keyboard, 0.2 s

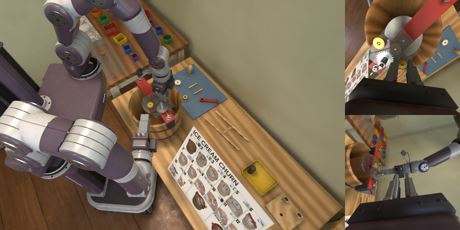R -145 691 399, 4 0 100, 0 -100 0, 17. L -94 810 584, -1 100 0, 38 0 92, 24. Base. Camera 1078, -6 86 51, 100 8 0

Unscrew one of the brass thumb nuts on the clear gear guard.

L> q25 x24
